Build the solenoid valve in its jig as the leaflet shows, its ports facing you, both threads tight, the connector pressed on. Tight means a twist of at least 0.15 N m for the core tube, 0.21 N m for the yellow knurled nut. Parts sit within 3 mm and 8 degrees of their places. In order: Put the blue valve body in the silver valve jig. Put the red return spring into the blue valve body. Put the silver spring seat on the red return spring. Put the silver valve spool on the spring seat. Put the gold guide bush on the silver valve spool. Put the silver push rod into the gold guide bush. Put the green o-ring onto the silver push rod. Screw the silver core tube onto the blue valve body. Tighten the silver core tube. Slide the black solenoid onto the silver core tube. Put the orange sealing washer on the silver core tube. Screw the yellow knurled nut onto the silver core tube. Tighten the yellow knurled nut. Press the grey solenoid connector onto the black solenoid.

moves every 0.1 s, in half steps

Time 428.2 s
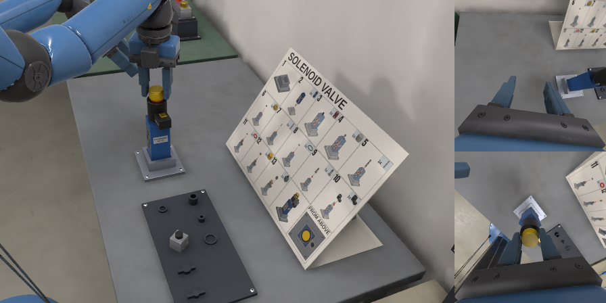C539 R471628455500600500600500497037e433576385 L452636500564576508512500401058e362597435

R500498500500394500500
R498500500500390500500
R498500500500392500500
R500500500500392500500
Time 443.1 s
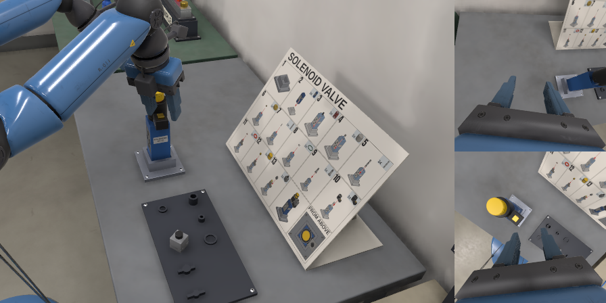C539 R479627432513596523593496464043e425591360 L452636500564576508512500401058e362597435

R524546420522508489500
R525548421522508489500
R523550422520508490500
R523554422521508492500
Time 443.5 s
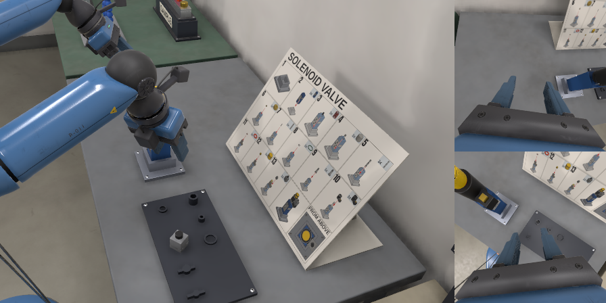C539 R484637414522590537591495458043e413596342 L452636500564576508512500401058e362597435

R523556424521508492500
R522560428519508492500
R519562433519508494500
R517564441517506494500
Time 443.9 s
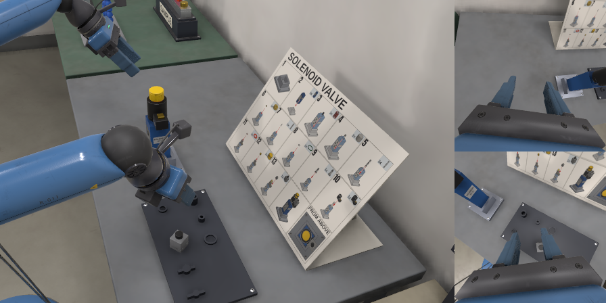C539 R488651399528582549588498453043e403597332 L452636500564576508512500401058e362597435

R515562452516506497500
R509548472512504498500
R503532487508502498500
R501516494
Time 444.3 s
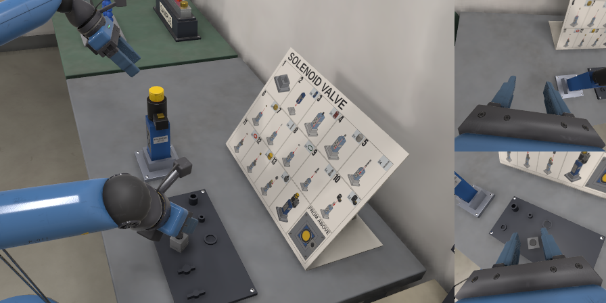C539 R490660393531578555587501451043e400597332 L452636500564576508512500401058e362597435

R500504498
hold
hold
R500500500
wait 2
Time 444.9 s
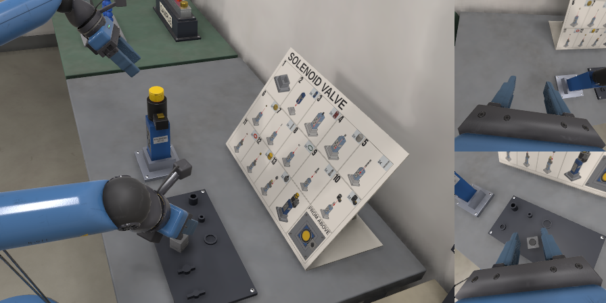C539 R490661393531578555587500451043e400597332 L452636500564576508512500401058e362597435

R500518498500502500500
R500534498
R500538498
R500536500
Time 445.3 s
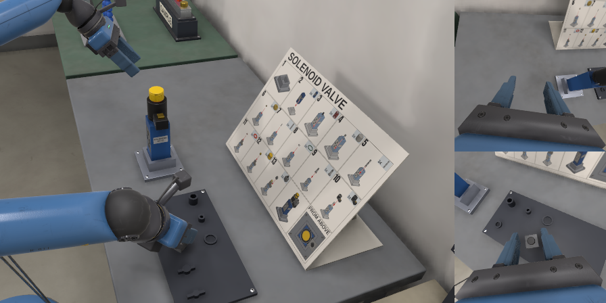C539 R490668393531578555587501450043e401597332 L452636500564576508512500401058e362597435

R500528500
R500520500
R500512498
hold
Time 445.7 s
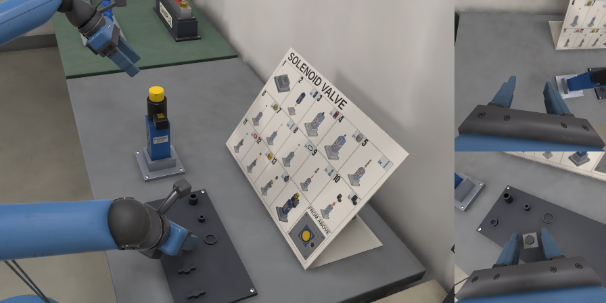C539 R490672393531578555586500450043e403597333 L452636500564576508512500401058e362597435

hold
R500498500500500500460
R500500500500500500460
R500500500500500500460
hold
R500498500500500500460
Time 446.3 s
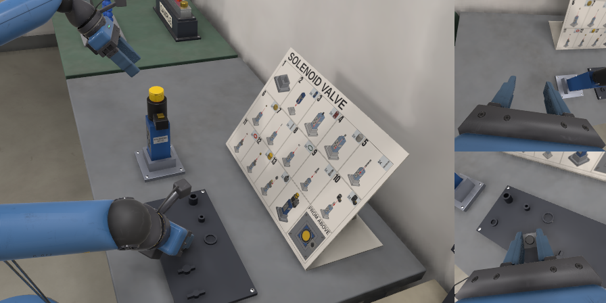C539 R490671393531578555586500450026e403597333 L452636500564576508512500401058e362597435

hold
hold
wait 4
R498482502500498500500
R498464509500492500500
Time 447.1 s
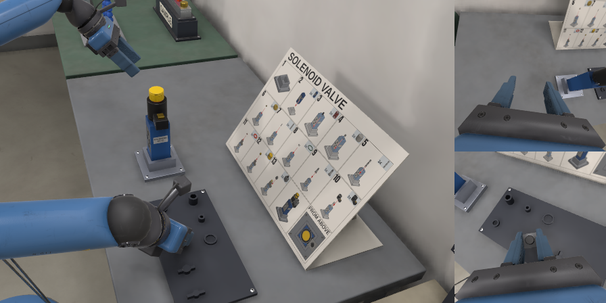C539 R490669393531578555587500451025e402597333 L452636500564576508512500401058e362597435

R494452522500482500500
R492444538500472500500
R490440551500466500500
R489442557500464500500
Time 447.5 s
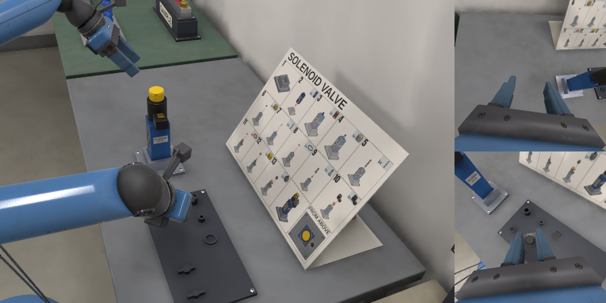C539 R488657402519578560596500471025e405597334 L452636500564576508512500401058e362597435

R490444559500464500500
R490446559500464500500
R488446562500462502500
R487448564500462502500
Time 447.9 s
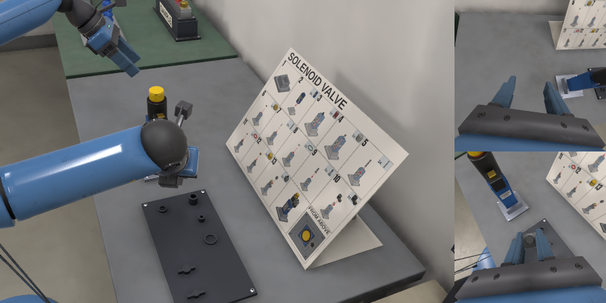C539 R486645416501578563600500499025e414596339 L452636500564576508512500401058e362597435

R486450562500464500500
R486448562502464500500
R487448564502464502500
R488452562500464502500
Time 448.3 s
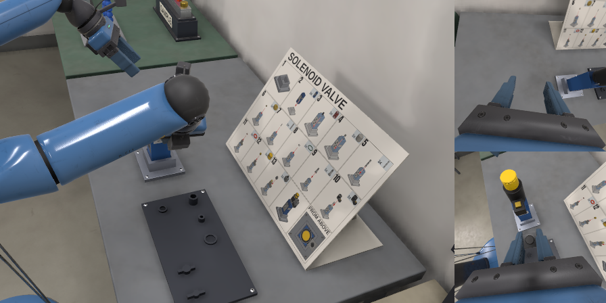C539 R483634430484578561597500526025e425594347 L452636500564576508512500401058e362597435

R489454557500466500500
R490458553500470500500
R492470538500478500500
R495480524500486500500
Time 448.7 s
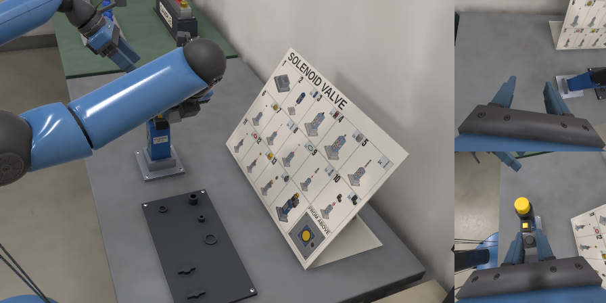C539 R481626440472578556589500545025e434589357 L452636500564576508512500401058e362597435

R496490511
hold
R500500498
hold
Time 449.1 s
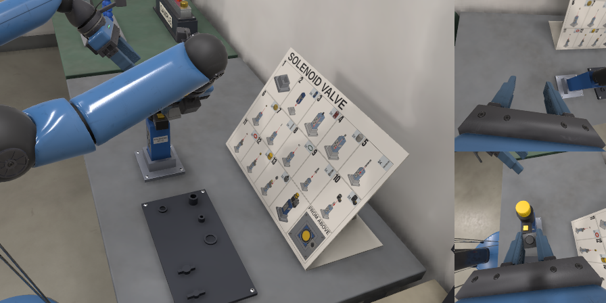C539 R481625441471578556589500546025e435588358 L452636500564576508512500401058e362597435

hold
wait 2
R491500508500504500500
R483502518500508500500
R477506525500512500500
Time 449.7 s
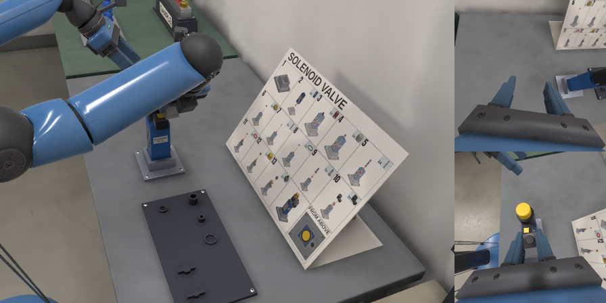C539 R479626443473578557590500543025e434588358 L452636500564576508512500401058e362597435

R471508528500516500500
R476512523502514500500
R483516516502510500500
R491516508500506500500
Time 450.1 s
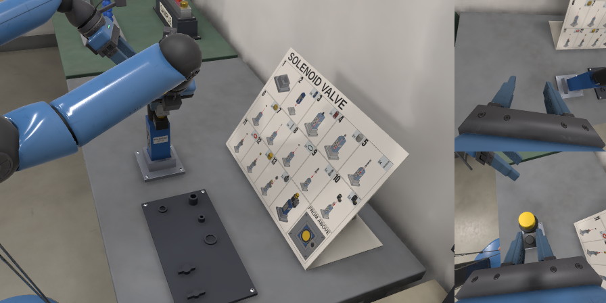C539 R474629448478578559594500534025e429590357 L452636500564576508512500401058e362597435

R498516502
R500516500
R500514500
R500518500
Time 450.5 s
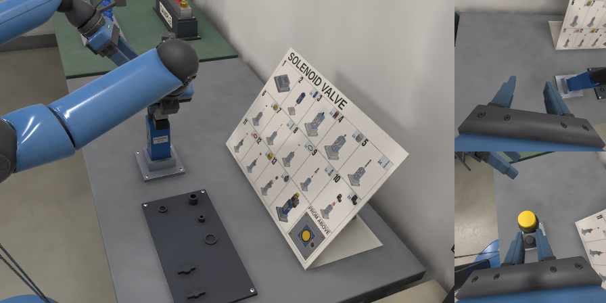C539 R474631448479577560594500533025e429590357 L452636500564576508512500401058e362597435

R500522500
R500524500
R500526500
hold
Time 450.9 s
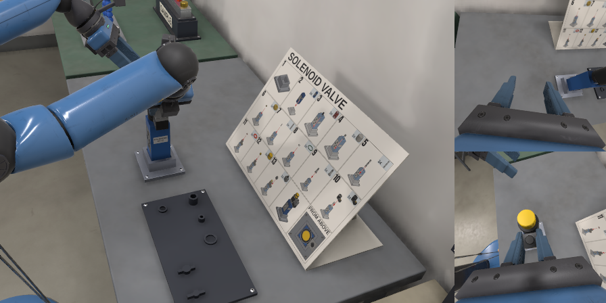C539 R474632448479577560594500533025e429590357 L452636500564576508512500401058e362597435

hold
R500516500
R500508500
R500502500
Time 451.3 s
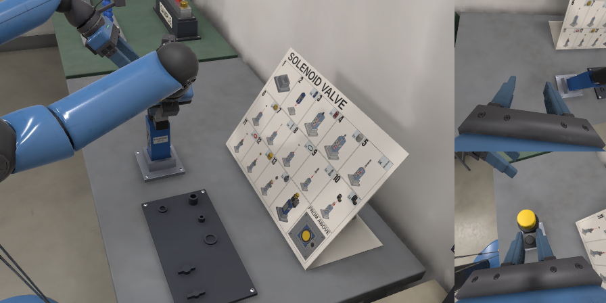C539 R474632448479577560594500533025e429590357 L452636500564576508512500401058e362597435

R500496500
hold
hold
hold
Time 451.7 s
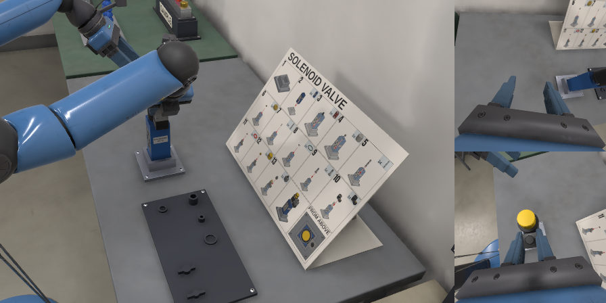C539 R474632448479578559594500533025e429590357 L452636500564576508512500401058e362597436

hold
hold
R500500500
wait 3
R500500500500500500514
hold
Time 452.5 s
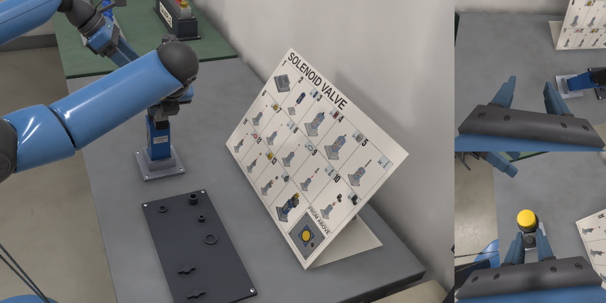C539 R474632448479578559594500533025e429590357 L452636500564576508512500401058e362597435

hold
hold
hold
hold
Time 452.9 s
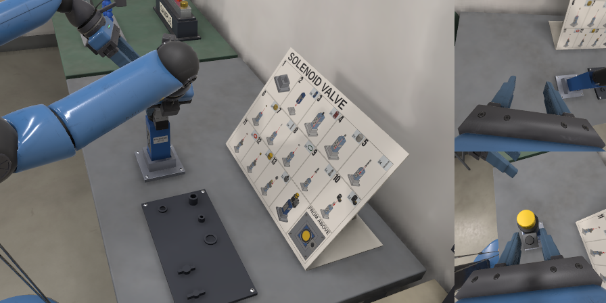C539 R474632448479578559594500533039e429590357 L452636500564576508512500401058e362597435

R499494496
R502478491
R503466483500502500500
R498466472500504500500
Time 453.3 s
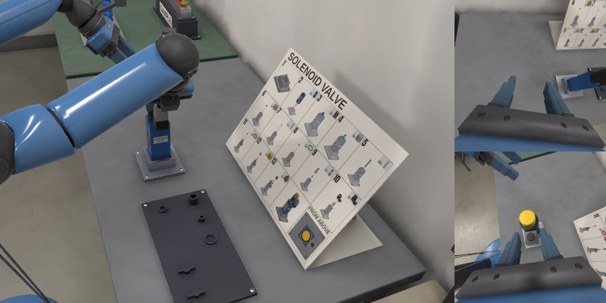C539 R474627445480578559595500532039e429591356 L452636500564576508512500401058e362597435

R492474459500508500500
R482484440500518500500
R474492424500524500500
R469498417500526500500
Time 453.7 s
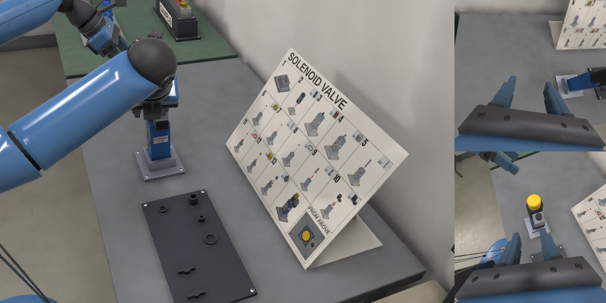C539 R470624431489578562598500518039e419595346 L452636500564576508512500401058e362597436

R471500418500528500500
R473500426500524500500
R477500439500520500500
R485502458500514502500
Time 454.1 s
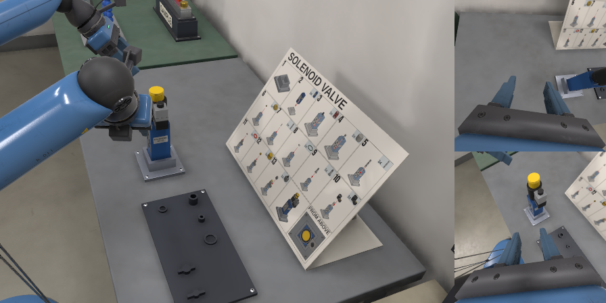C539 R464624416499578563600500501039e404597333 L452636500564576508512500401058e362597435

R491502475500508502500
hold
R500500498
hold
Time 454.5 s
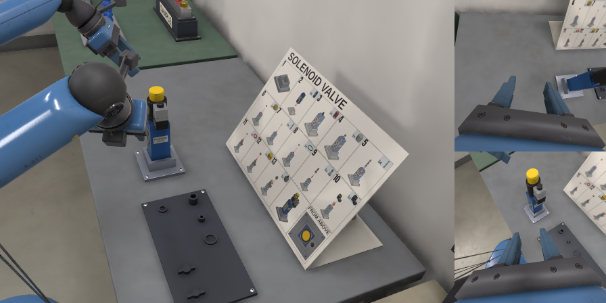C539 R464624414500578563600500499039e401597331 L452636500564576508512500401058e362597435

hold
hold
hold
hold
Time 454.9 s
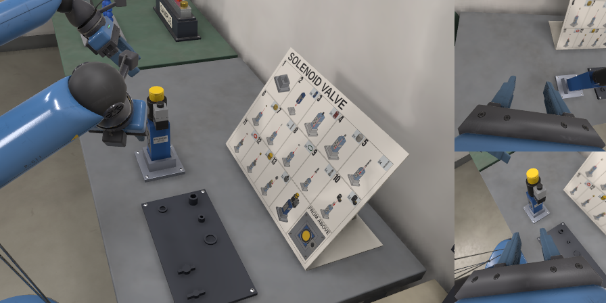C539 R463624414500578563600500499039e401597331 L452636500564576508512500401058e362597435

hold
hold
hold
hold
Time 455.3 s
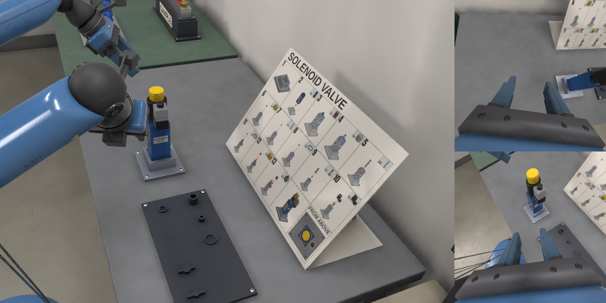C539 R463624414500578563600500499039e401597331 L452636500564576508512500401058e362597435

done
